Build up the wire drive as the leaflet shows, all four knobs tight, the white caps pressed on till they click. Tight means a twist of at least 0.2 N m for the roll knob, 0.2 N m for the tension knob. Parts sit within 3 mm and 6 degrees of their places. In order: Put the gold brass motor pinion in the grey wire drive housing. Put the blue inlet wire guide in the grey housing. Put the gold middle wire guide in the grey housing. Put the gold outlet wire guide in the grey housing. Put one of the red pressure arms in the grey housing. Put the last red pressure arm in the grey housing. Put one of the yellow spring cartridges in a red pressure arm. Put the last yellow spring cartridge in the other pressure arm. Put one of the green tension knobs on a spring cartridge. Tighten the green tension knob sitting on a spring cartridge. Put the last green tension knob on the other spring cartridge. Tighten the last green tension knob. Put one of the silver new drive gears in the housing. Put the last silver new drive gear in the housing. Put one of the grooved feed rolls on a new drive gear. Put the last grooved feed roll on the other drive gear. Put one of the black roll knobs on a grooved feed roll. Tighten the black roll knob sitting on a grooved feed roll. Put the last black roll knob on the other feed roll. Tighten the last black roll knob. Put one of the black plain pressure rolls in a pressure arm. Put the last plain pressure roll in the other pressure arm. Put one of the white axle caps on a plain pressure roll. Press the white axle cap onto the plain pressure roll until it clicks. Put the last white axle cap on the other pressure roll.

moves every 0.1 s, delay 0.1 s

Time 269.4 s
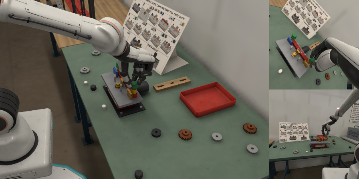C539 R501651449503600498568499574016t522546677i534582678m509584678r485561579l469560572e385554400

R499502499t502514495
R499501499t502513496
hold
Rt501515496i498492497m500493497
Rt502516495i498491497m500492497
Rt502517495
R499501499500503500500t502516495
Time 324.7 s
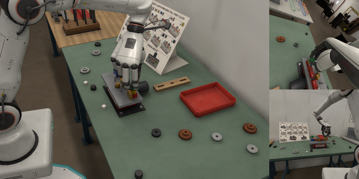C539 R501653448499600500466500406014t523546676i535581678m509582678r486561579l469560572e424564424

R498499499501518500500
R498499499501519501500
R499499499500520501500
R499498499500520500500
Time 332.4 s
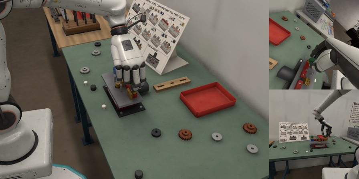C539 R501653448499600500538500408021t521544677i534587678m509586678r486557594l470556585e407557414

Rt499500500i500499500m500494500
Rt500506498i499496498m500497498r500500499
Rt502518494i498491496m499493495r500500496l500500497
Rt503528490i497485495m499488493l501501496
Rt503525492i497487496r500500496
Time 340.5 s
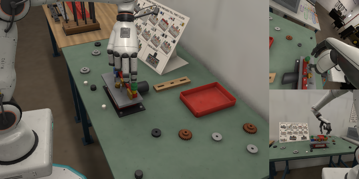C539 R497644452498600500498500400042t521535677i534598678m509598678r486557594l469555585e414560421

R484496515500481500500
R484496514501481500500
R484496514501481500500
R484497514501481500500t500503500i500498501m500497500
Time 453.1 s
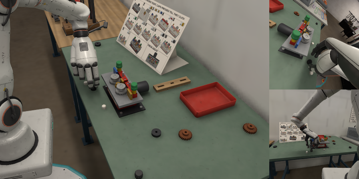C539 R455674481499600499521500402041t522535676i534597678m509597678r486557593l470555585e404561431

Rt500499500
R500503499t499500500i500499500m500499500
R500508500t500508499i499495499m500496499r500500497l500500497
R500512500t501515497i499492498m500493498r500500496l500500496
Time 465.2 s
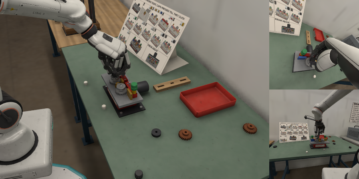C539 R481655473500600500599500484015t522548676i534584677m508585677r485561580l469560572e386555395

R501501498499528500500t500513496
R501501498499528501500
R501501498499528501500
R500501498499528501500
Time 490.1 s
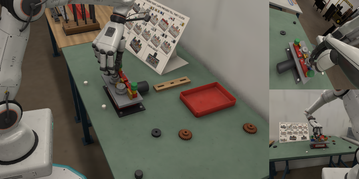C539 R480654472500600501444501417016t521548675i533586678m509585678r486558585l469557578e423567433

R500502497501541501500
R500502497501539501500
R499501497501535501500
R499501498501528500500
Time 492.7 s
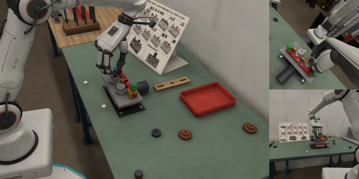C539 R480653472499600502429500430027t521543676i533590678m509591678r486557590l470556581e426568431

R498499499499451499500r500500503l500500503
R498498499499451499500
R499498499499451499500l501499502
R500498499499452499500
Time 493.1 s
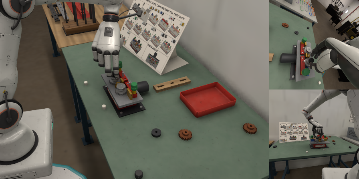C539 R481654472498600501496501400028t521542677i534591678m509591678r486557594l470556584e415563430

R500498499500451499500
R499498499500451499500
R498499499500452499500
R498499499501452499500
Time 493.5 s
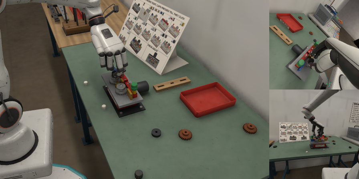C539 R481653472498600498565500424028t521542677i534591678m509591678r486557594l470556585e402556417

R499498499501451499500
R499498498501452499500
R499499498502454499500
R499499499502461499500
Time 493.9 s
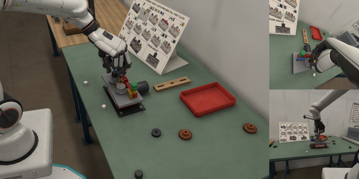C539 R481654473499600497599501486028t521542677i534591678m509591678r486557594l470556585e388554398

R499498499502467499500
R499499499502473500500
R500498499502477500500
R501499499502479499500
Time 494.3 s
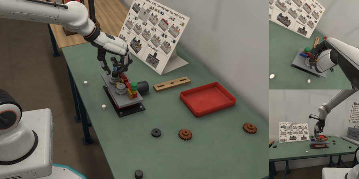C539 R481654473499600497594501534028t521542677i534591678m509591678r486557594l470556585e380555391

R501499499502481499500
R500499499501482500500
R500499499501482500500
R501499499501482500500
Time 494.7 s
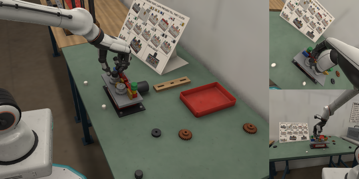C539 R481654473501600498580501561028t521542677i534591678m509591678r486557594l470556585e378556391

R501499499501482500500
R500499499501481501500
R500499499501480501500
R501499500501477501500
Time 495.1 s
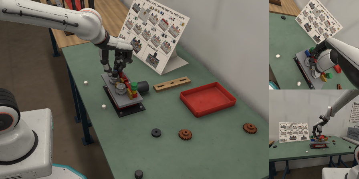C539 R480654473501600498559501581028t521542677i534591678m509591678r486557594l470556585e379555394

R501499500501474501500
R500500500501472501500
R500500499501468501500
R500500499501465501500
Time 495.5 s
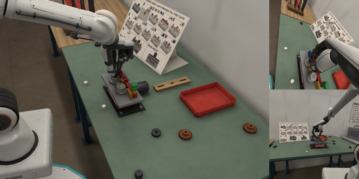C539 R480653473503600499522500598027t521542677i534591678m509590677r486557594l470556585e387554399

R500501500500461502500m500503501
R500501501499456502500
R500501500499455502500m500503502
R500500499499459502500m500500501
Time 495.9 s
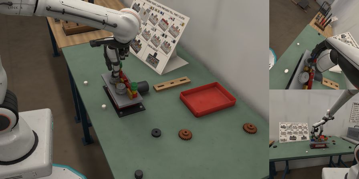C539 R480653473503600501461500592028t521542677i534591678m509592678r486557594l470556585e404555406

R500501499499466502500m500499500
R500503500499474502500
R500505500499481502500t500501500m500498499
R500505499499486501500t501505499i499498500m500497499r499501498l500500499
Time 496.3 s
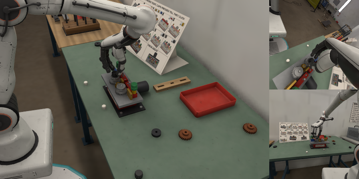C539 R480654473502600502423500564028t521542677i534591678m509591678r486557594l470556585e418560413

R500504499499490501500t500501500i499500500m500499500r499500500l500499500
R499502499499495501500t501505499i500497499m500498499r500500499l500500499
Rt500499500i500499500m500500501r500500501l500500501
hold
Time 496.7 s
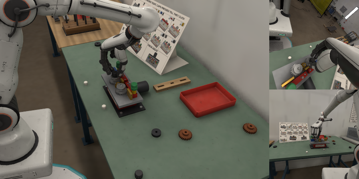C539 R480656473501600501416500554023t521545676i533589677m509589677r486557593l470555584e422562416

hold
hold
Rm500500499
R499499499
Rt500500501
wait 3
Rt500504499i500499500m500499500
Rt500508499i500495500m500496500
Rt500503499
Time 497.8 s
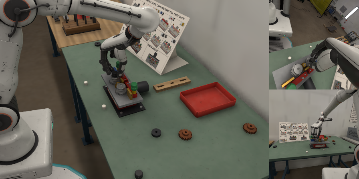C539 R480656473501600501416500554023t521544677i533589678m509589678r486557594l470555585e422562416

Ri500495500m500496500
Ri501500500m500499500
R499499499500507500500t501508498i500498499m500499499r500500499l501500499
R499499499500516500500t502515496i499496498m500497498r500500496l501500496
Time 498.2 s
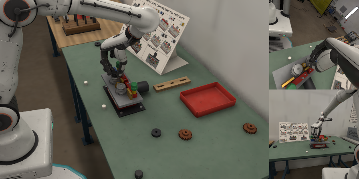C539 R480656473500600501416500555020t521544677i534585678m509585678r486557594l470555585e423562416

R499499499501525500500t502519495i498493498m500494497
R499499499501532499500r500500496l501501496
R498498499501537499500i499493498m500494498r500500496l501501496
R498498500501540499500r500500496
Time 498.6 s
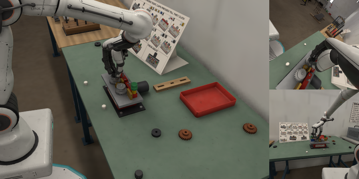C539 R480656473500600500445500584017t521547676i533585678m509585677r486557589l470556580e415558411

R498499500501542499500r500501496l500501497
R498499499501542499500r500501496l500501497
R499499499501540498500
R503499500500538498500t509517496i499498500m497492497r500501496l500501497
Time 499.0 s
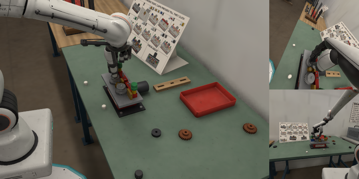C539 R479656473500600500502500600015t516547676i533580676m512588678r486557584l470558576e398555404

R506500500500536498500t506516496i500499500l500501497
R510501499499533499500
R512502497499530499500t499507497i500499499r499502498l500501498
R512503496498527499500l500501499
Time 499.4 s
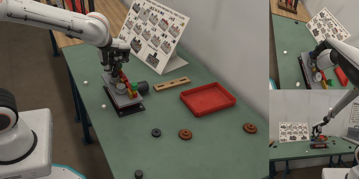C539 R477655475500600501546499589002t524558674i533578676m513587680r486558581l469559573e383555397

R510503495497524500500r499502499
R506502496497521500500t493505499i500497500m498489496r500502499
R504502495498518499500
R503502495498517498500
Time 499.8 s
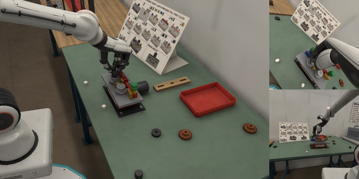C539 R480655474499600500573500569001t532561673i533579677m509587679r486561579l469560572e379555394

R503502495498517499500
R503502495498516499500m500489496
R502503495498517499500
R502503495499518499500i499496499
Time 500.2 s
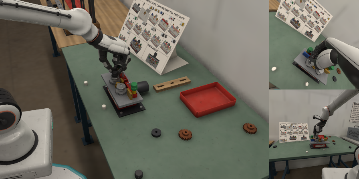C539 R480655474500600500587500549001t532560673i533578677m509587679r486561579l469560572e378556391

R501503495499521500500
R501503494498525500500
R501503494498530500500
R500503494498536500500t491506498m499488495
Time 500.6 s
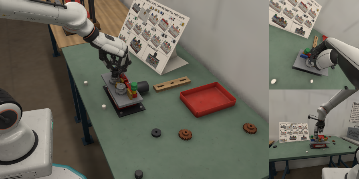C539 R481655474500600501599500516001t532560674i533578677m510587679r486561579l469560572e381555391

R500503494498540500500
R499503494497541501500
R498504495497542501500
R498504495498542501500
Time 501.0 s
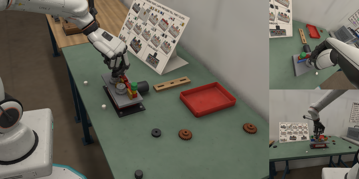C539 R482654474500600501591500458001t532560674i533578677m510586679r486561579l469560572e390554400

R497503495498542502500
R496503496498542502500
R495504496498542502500
R495503497499542502500
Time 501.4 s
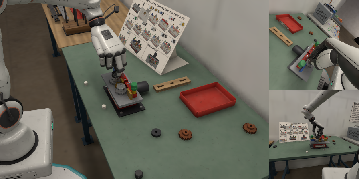C539 R482654473501600501548500412001t532559674i533578677m509586679r486561579l469560572e402556417

R494503497499542503500
R494503498499542503500
R494503499500542502500t491508497m499490496
R494503499500542502500
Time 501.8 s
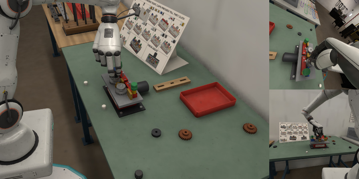C539 R482654472501600500487501401001t532559674i533578677m509586679r486561579l469560572e414562429

R494503500500543503500
R495503501501543503500
R495503502501542502500
R495503502501542502500
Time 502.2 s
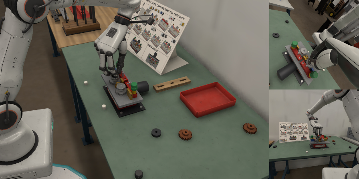C539 R481655471501600500430501428001t532560674i533578677m509586679r486561579l469560572e424567432

R496503502502540502500
R496503503502537501500
R497503503502531501500
R497503503502524501500
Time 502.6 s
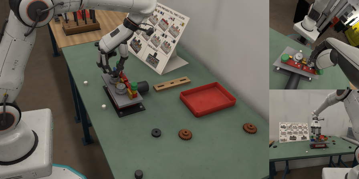C539 R480655471501600499402501478001t533560674i533578677m509586679r486561579l469560572e429568428

R498503504502514501500
R498503504502505501500
hold
hold
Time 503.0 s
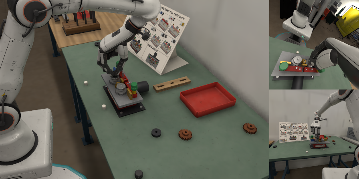C539 R480655471500600500400500496001t533559674i533578677m509585679r486561579l469560572e429567425

R499503504t494504499i499498499m500494498
Rt499501500i500499500m500499500
Rt500499500i500501500m500501500
Rt499498500i500501500m500502500
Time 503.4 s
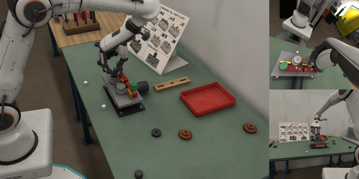C539 R480655472500600500400500496001t535560674i534579677m509586679r486561579l469560572e429567425

Rt498497501i500502500m500502500
Rt497496501i500502500m500503500
Rt492487502i500509500m500506499r500498503l501498503
Rt487482503i500511500m500503499r500498505l500498505
Rt484478504i500510500r500495507l501497508
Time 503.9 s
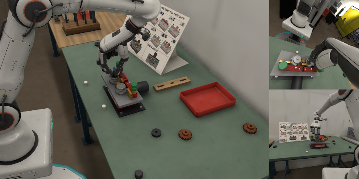C539 R480655472500600501400500496007t536558673i534583677m509590679r486561580l469559573e429567425

Rt483481503i500503501r500498508
R499500499501498500500t490493501l500500504
R499496499501494500500t499503500r500501505l500500502
R499494500500489500500r500500503l501499503
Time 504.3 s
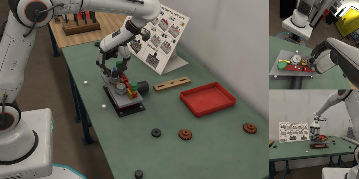C539 R480656472500600501400500495033t520537677i534592678m509591678r486557589l469556581e429567426

R499494500500484500500t502504500r500500503l501499503
R499495499500479500500t502503500r500500502
R499497498499473500500
R499499499499466499500t501501500
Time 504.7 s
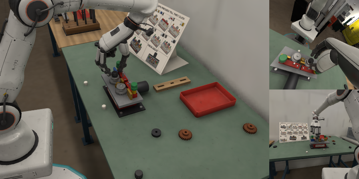C539 R480653472499600502404500471029t520541677i534591678m509591678r486557593l470555584e429567428

R499500500499458499500
R499499500499453500500
R499499499499452500500
R499499498499451499500
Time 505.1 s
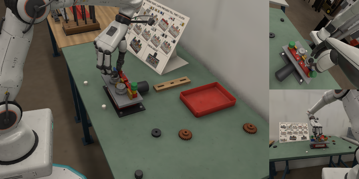C539 R480653472499600502438501422028t521542677i534591678m509591678r486557594l470556584e424567432

R499499499499451499500
R499498499499451499500
R500498499499451499500
R499498499500451499500
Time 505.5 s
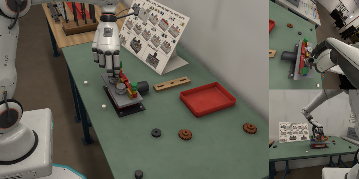C539 R480654472498600500507501400028t521542677i534591678m509591678r486557594l470556584e411561427

R499499499500452499500
R499498499501452499500
R499498500501452499500
R499498499501451499500
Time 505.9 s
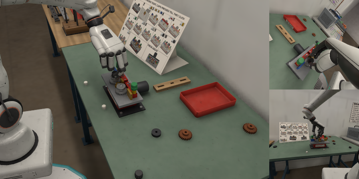C539 R481654472498600499572501431028t521542677i534591678m509591678r486557594l470556584e398555412

R499499499501451499500
R499499498502455499500
R499498498502462499500
R499498499502469499500
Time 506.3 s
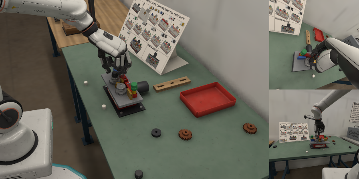C539 R481654473498600497600501497028t521542677i534591678m509591678r486557594l470556584e385555395

R499498499502473499500
R500498499502476499500
R501499498502479500500
R501499499502481500500
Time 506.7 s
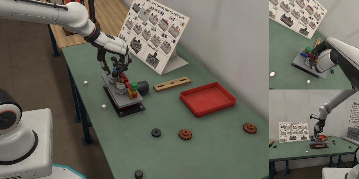C539 R480654473500600497592501539028t521542677i534591678m509591678r486557594l470556584e379556390

R501499499501482500500
R500499499501482500500
R500499499501483500500
R500498499501482500500
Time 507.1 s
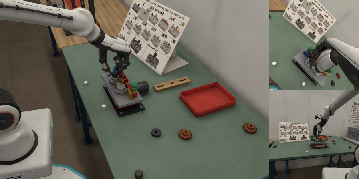C539 R480654473501600498577501564028t521542677i534591678m509591678r486557594l470556584e378556392

R500499499501480500500
R501499499501479501500
R501499499501478501500
R501499500501475501500
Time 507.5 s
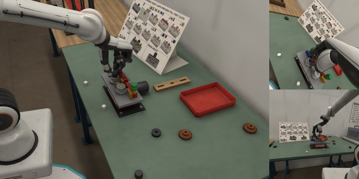C539 R480653473502600498554501584028t521542677i534591678m509591678r486557594l470556584e381555396

R500499499501471501500
R500500499501468501500
R500500500501465501500
R500501500500460502500
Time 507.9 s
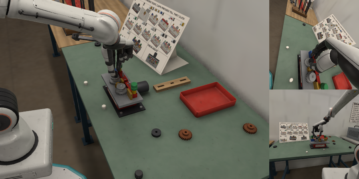C539 R480653473503600500514500599027t521542677i534591678m509589677r486557594l470556584e390554401

R500501500499455502500m500503501
R501501499499456502500
R500500499499461502500
R500502499499467502500
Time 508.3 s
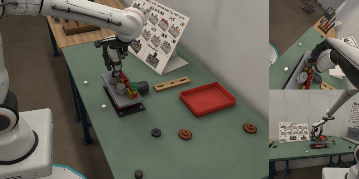C539 R480653473503600501452500587028t521542677i534591678m509591678r486557594l470556584e409557408

R499504500499475502500
R499505499498481501500t500502500i500498500m500499500
R499505499498486501500t501506499i500496499m500497499r500500498l500500499
R500503500499491501500t500502500i500498500m500499500r499500500l500500501
